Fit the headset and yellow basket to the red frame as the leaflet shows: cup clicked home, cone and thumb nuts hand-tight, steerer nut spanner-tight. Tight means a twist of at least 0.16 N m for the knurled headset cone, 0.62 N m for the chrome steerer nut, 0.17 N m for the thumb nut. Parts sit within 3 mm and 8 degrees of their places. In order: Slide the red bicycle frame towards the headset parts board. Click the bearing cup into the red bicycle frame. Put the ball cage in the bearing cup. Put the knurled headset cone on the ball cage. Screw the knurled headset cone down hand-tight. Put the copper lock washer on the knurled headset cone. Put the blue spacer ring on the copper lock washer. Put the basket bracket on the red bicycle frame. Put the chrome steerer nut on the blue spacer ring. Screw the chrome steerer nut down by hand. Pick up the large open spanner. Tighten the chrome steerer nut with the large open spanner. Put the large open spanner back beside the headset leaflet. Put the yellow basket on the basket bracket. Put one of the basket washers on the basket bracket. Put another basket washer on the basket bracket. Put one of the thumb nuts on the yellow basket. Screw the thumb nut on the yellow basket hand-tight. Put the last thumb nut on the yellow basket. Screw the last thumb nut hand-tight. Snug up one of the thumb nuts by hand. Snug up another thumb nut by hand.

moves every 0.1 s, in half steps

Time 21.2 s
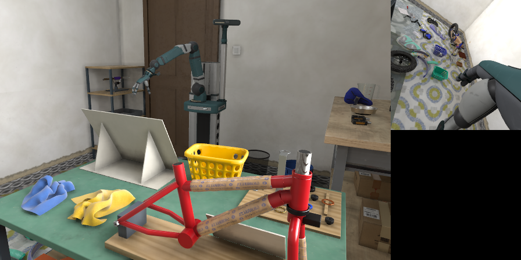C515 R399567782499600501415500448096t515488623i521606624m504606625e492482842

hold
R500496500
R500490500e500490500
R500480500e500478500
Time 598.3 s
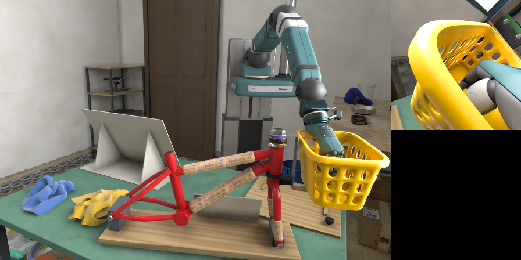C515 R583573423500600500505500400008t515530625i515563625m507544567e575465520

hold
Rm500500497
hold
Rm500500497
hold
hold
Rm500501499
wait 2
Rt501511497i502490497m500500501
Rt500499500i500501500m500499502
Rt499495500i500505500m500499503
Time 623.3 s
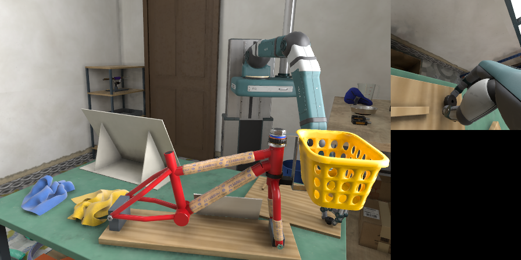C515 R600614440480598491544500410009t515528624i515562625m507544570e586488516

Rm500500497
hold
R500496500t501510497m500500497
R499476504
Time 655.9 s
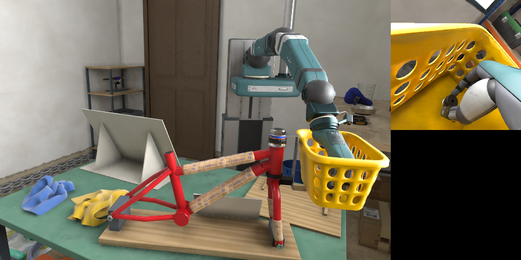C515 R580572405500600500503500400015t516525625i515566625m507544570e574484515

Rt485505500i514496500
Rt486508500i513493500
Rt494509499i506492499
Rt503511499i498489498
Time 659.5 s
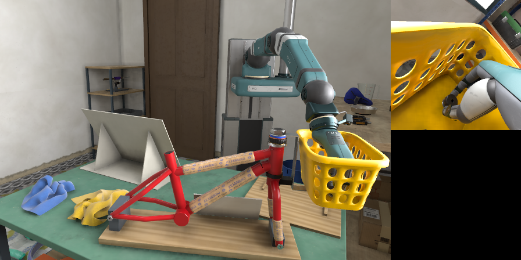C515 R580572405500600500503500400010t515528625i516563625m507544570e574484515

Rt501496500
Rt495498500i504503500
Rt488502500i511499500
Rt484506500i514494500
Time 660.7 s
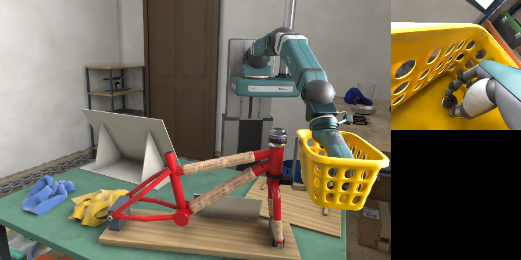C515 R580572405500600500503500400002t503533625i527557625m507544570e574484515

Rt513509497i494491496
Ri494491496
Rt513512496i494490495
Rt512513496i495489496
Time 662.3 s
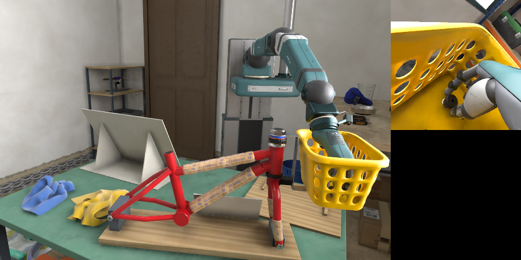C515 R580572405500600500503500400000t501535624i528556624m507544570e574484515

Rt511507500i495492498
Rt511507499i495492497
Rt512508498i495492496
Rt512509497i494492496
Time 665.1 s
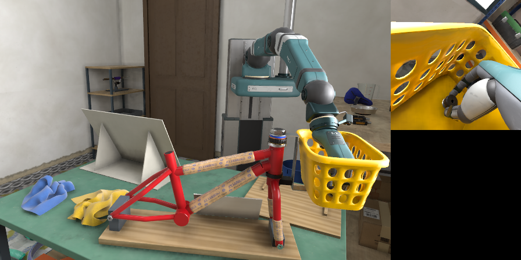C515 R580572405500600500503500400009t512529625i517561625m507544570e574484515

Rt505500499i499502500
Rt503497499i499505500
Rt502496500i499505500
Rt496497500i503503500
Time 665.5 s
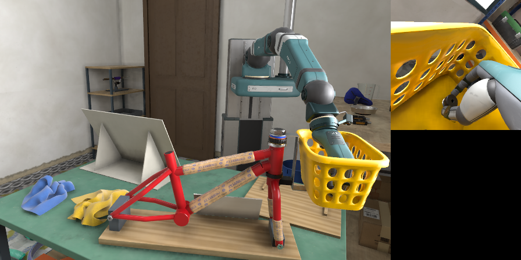C515 R580572405500600500503500400014t516526624i515565625m507544570e574484515

Rt489501500i509500500
Rt485505500i514495500
Rt486508500i513493500
Rt494509500i506492499
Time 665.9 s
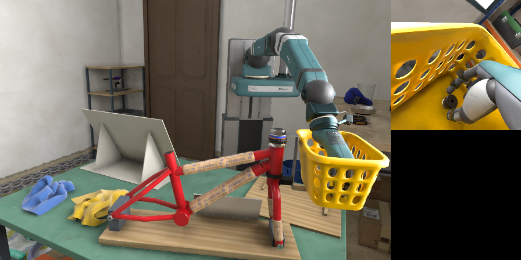C515 R580572405500600500503500400010t502528625i529563625m507544570e574484515

Rt503511499i498489498
Rt510513498i493487496
Rt512509499
Ri494492497
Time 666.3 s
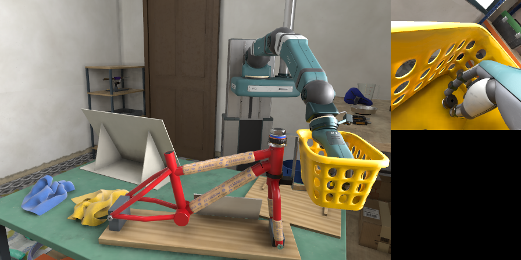C515 R580572405500600500503500400001t502535624i528556625m507544570e574484515

Rt511508499
Rt511508498i494492496
Rt512509497i494491496
Rt513510497i494491496
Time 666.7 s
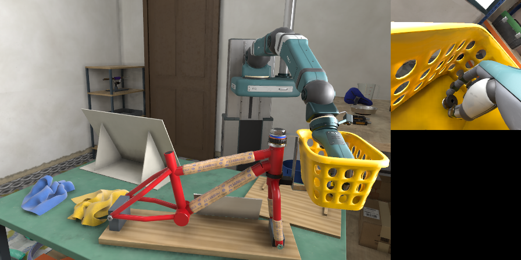C515 R580572405500600500503500400005t505532624i524559625m507544570e574484515

Rt513511496i494490496
Rt512513496
Rt511514496
Rt506501500i498501500
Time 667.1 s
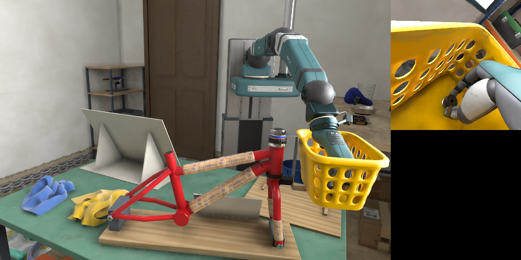C515 R580572405500600500503500400010t512528625i517562625m507544570e574484515

Rt504498500i498503500
Rt503496500i499505500
Rt500497499i501503499
Rt492500500i507501500
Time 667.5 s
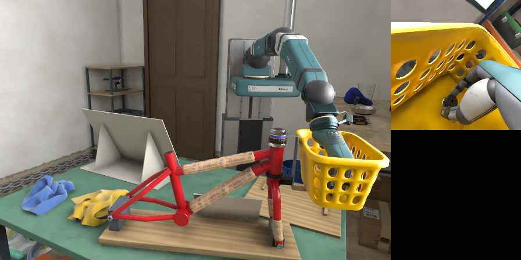C515 R580572405500600500503500400015t516525625i515566625m507544570e574484515

Rt486504500i512497500
Rt484507500i514494500
Rt491509500i509492500
Rt500510499i501490498
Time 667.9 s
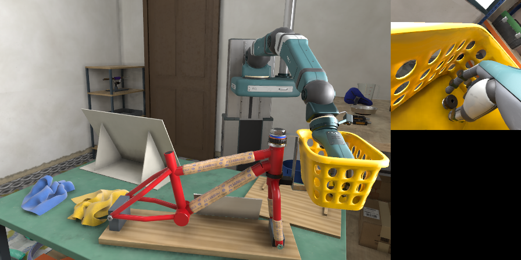C515 R580572405500600500503500400008t500530625i530561625m507544570e574484515

Rt508513499i495488497
Rt511513498i493487496
Rt511508499i494491497
Rt512507499
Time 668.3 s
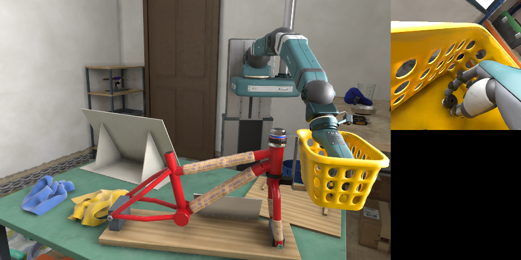C515 R580572405500600500503500400001t502535624i528556625m507544570e574484515

Rt512508498i494492496
Rt512509498i494492496
Rt512510497i494491496
Rt512511496i494490496
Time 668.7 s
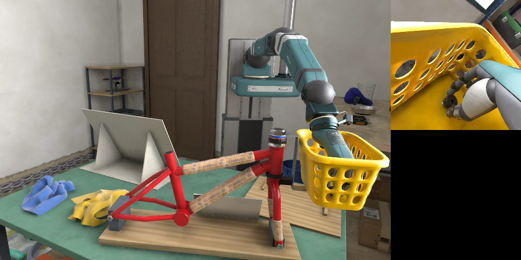C515 R580572405500600500503500400006t507531625i523560625m507544570e574484515

Rt511513496i495489496
Rt510514496
hold
R500500500t503499499i499503500
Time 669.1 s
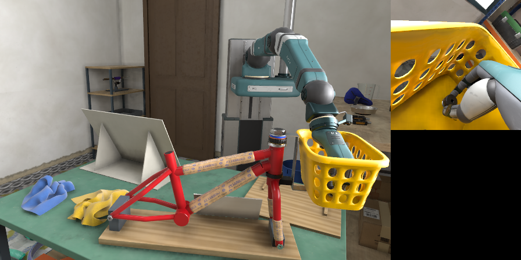C515 R580572405500600500503500400009t515529625i516561625m507544570e574484515

Rt502496499i499506500
Rt501496500
Rt495498500i504503500
Rt488502500i510499500
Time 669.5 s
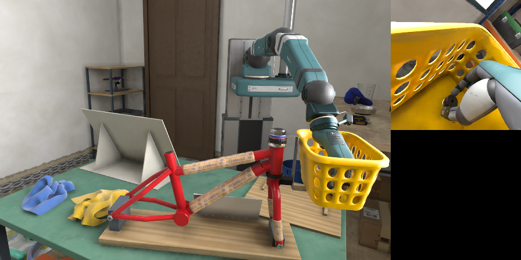C515 R580572405500600500503500400016t515525625i516567625m507544570e574485515

Rt484506500i514494500
Rt488508500i512492500
Rt496509500i504491499
Rt505512499i497489497
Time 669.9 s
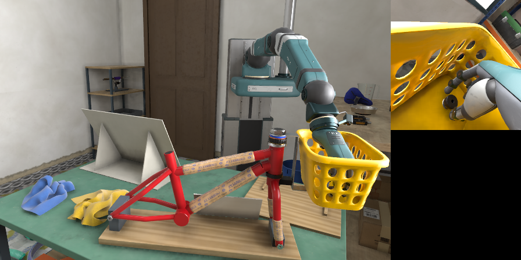C515 R580572405500600500503500400005t500532625i531559625m507544570e574485515

Rt510513498i493487496
Rt511508499i494491497
Rt511507499i495492497
Rt511507499i495492497
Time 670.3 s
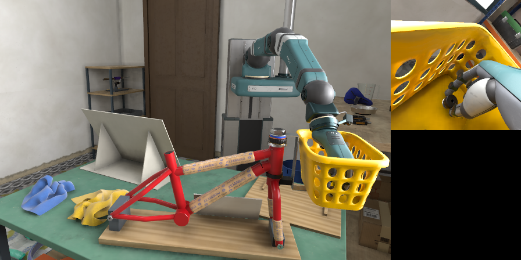C515 R580572405500600500503500400001t503534625i527556625m507544570e574485515

Rt512509498i495492496
Rt512509497i494492496
Rt513510497i494492496
Rt512512496i494491496
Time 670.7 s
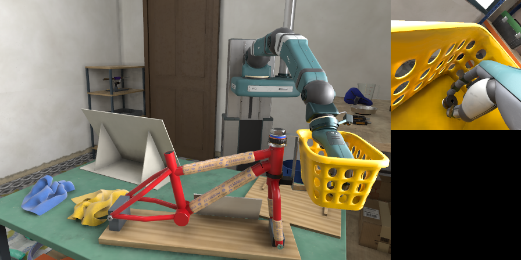C515 R580573405500600500503500400006t508530625i522560625m507544570e574485515

Rt511513496i495490496
Rt510514495
Rt505500499i498502500
Rt503497499i499505500
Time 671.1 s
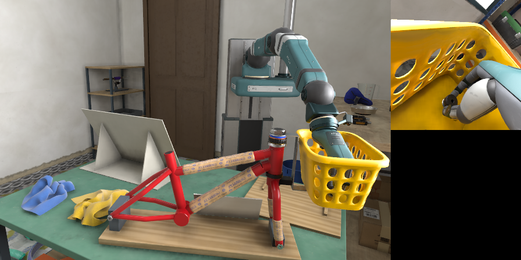C515 R580573405500600500503500400010t515528624i515562625m507544570e574485515

Rt502496500i499506500
Rt497497500i502504500
Rt490500500i508500500
Rt485505500i514496500
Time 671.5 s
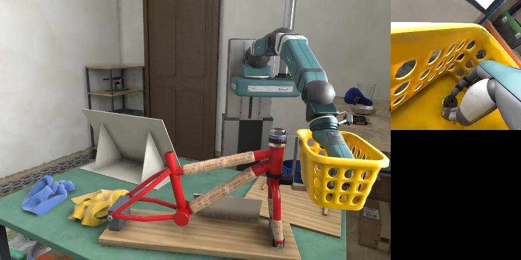C515 R580572405500600500503500400016t513525624i518567625m507544570e574485515

Rt486508500i514493500
Rt492509500i507492500
Rt502511500i499490499
Rt509513499i494487497
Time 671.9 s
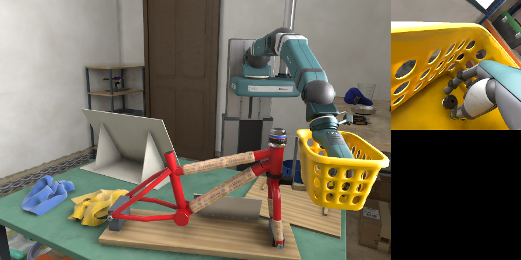C515 R580572405500600500503500400003t500534624i530558625m507544570e574485515

Rt510512498i493487496
Rt511508499i495491497
Rt511507499i494492497
Rt512508498i494492496
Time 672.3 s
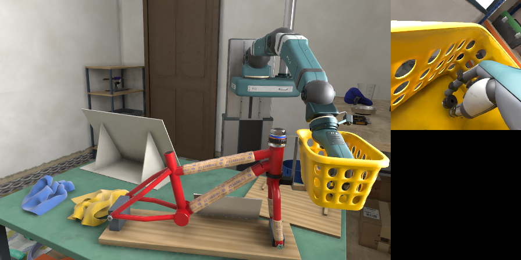C515 R580572405500600500503500400001t503534625i527557625m507544570e574485515

Rt513509498i494492496
Rt513510497i494491496
Rt513511496i495491495
Rt512513496i495490496
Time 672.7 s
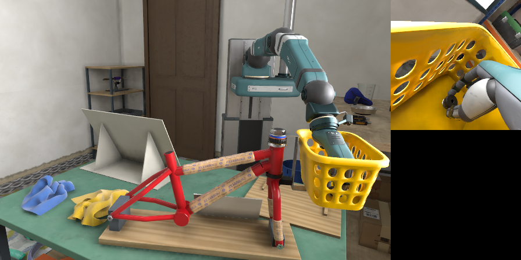C515 R580572405500600500503500400008t508529625i520561625m507544570e574485515

Rt511514496
hold
Rt505499499i499503500
Rt503496499i499505500
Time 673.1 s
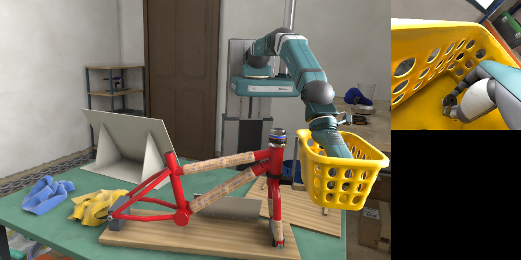C515 R580573405500600500503500400010t514528625i515563625m507544570e574485515

Rt501496500i500505500
Rt494499500i505502500
Rt487503500i512498500
Rt484507500i514494500
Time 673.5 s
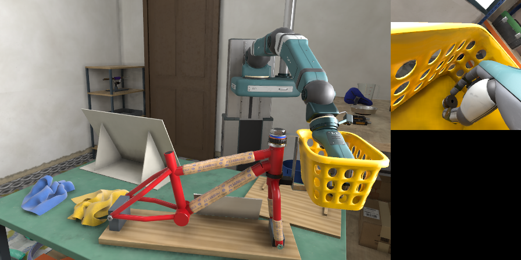C515 R580572405500600500503500400015t510525625i520566625m507544570e574485515

Rt489508500i511492500
Rt498510500i503491499
Rt507512499i496488497
Rt510513498i492487496
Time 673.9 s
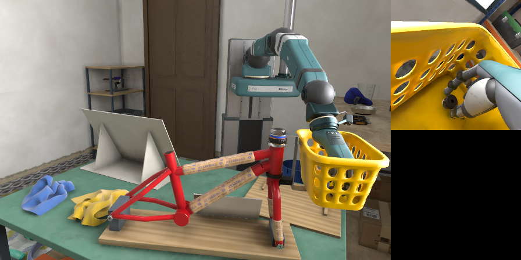C515 R580572405500600500503500400001t501534625i529557625m507544570e574485515

R500500500t512508499i494491497
hold
Rt512508498i495492496
Rt512509498i494492496
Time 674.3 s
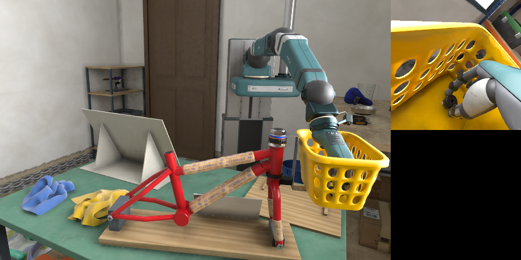C515 R580572405500600500503500400003t504532625i527558625m507544570e574485515

Rt512510497i493491496
Rt512511497i494490496
Rt511513496i495489496
Rt510514496i497489496
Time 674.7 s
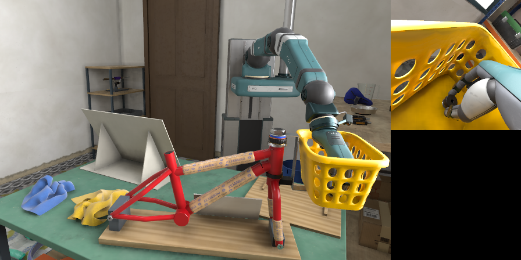C515 R580573405500600500503500400008t511529625i519561625m507544570e574485515

hold
Rt503499499i498502500
Rt502496499i498505500
Rt501496499
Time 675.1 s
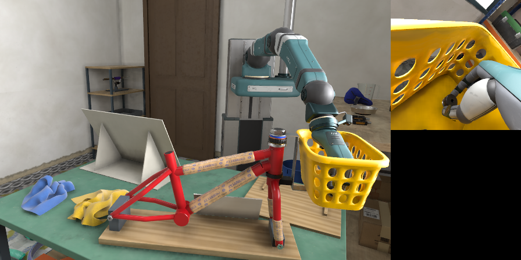C515 R580573405500600500503500400012t515527625i515564625m507544570e574485515

Rt497497500i503503500
Rt490501500i510500500
Rt485505500i514496500
Rt486508500i513493500
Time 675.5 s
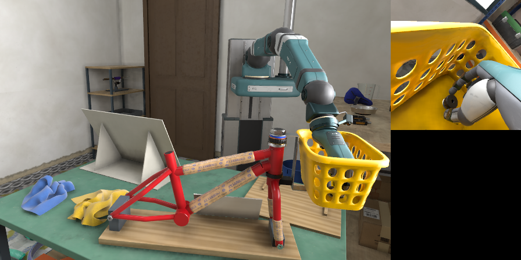C515 R580573405500600500503500400013t507526624i524565626m507544570e574485515

Rt494509500i506492499
Rt503511500i498489498
Rt509513498i493487496
Rt512508499
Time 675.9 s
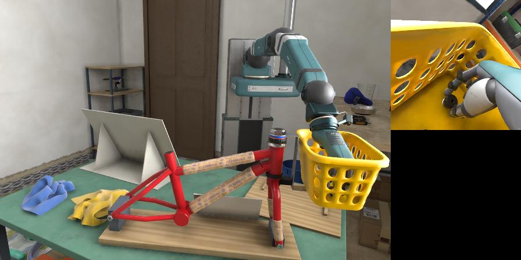C515 R580573405500600500503500400000t502535625i528556625m507544570e574485515

Ri495492497
Rt511507499i495492497
Rt511508498i494492496
Rt512509497i494492496
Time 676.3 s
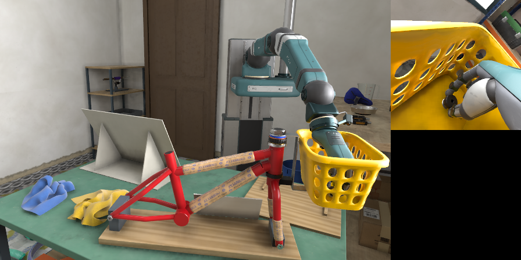C515 R580573405500600500503500400003t505532625i525558625m507544570e574485515

Rt512510497i494492496
Rt512512496i495491496
Rt511513496i495490496
Rt510514496
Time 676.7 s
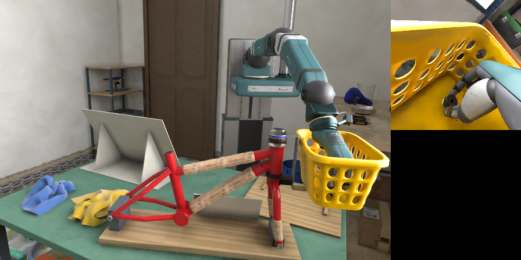C515 R580573405500600500503500400009t512529625i518561625m507544570e574485515

Rt504500499i497502500
Rt503498499i499504500
Rt502496499i499506500
Rt499497500i501504500
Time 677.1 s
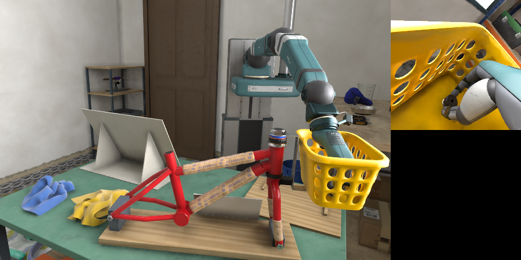C515 R580573405500600500503500400013t516526624i515565625m507544570e574485515

Rt492499500i507502500
Rt486504500i513497500
Rt484508500i514493500
Rt490509500i509492500
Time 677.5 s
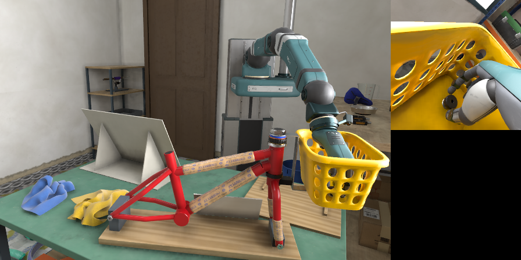C515 R580573405500600500503500400011t503528624i527564625m507544570e574485515

Rt500510500i501490499
Rt508512499i495488497
Rt511512498i493487496
Rt511508499i494492497
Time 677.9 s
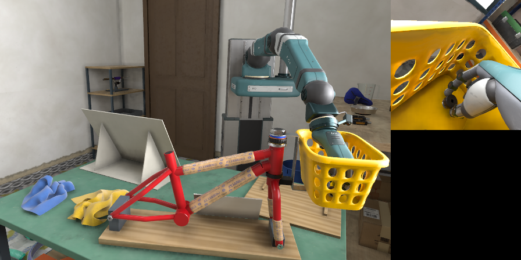C515 R580573405500600500503500400000t502535624i528556625m507544570e574485515

Rt511507499
Rt511508499
Rt512509498i495492496
Rt512510497i494492496
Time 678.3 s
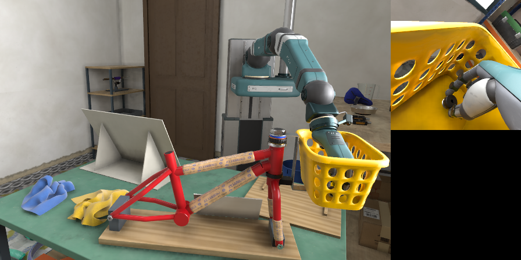C515 R580573405500600500503500400003t504533625i526558625m507544570e574485515

Rt513510497i494491496
Rt513511496i495490496
Rt512513496i496489496
Ri497489496
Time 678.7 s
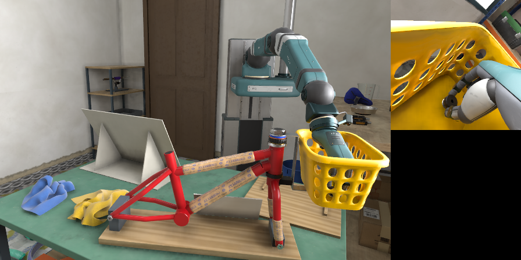C515 R580573405500600500503500400009t511528625i518561625m507544570e574485515

Rt504499500i497503500
Rt502497500i499506500
Ri501505500
Rt496499500i506503500
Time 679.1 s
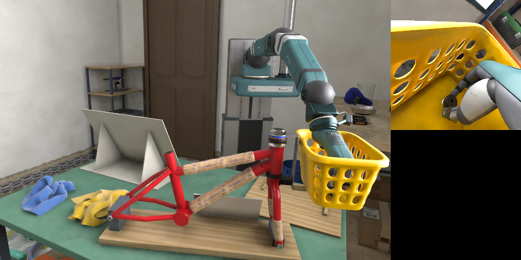C515 R580573405500600500503500400014t514525625i516566625m507544570e574485515

Rt490502500i511498500
Rt486506500i513494500
Rt489508499i510492499
Rt496509499i503492499
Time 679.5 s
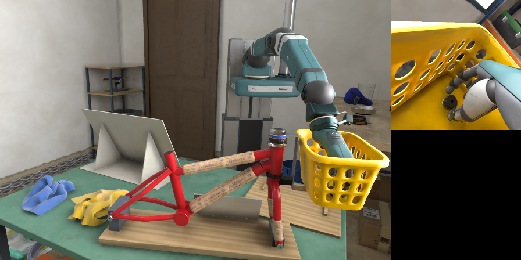C515 R580573405500600500503500400008t501529625i529562625m507544570e574485515

Rt505511499i496490498
Rt510513499i493488497
Rt512509499i494491497
Rt511508499
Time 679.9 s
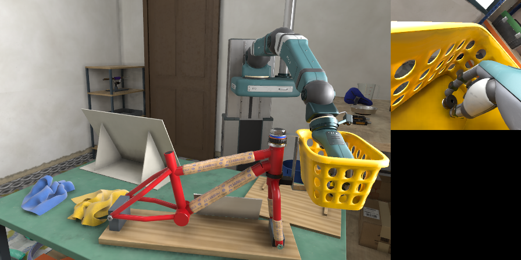C515 R580572405500600500503500400002t502534625i527557625m507544570e574485515

Rt511508499
Ri496491497
hold
Rt510510498
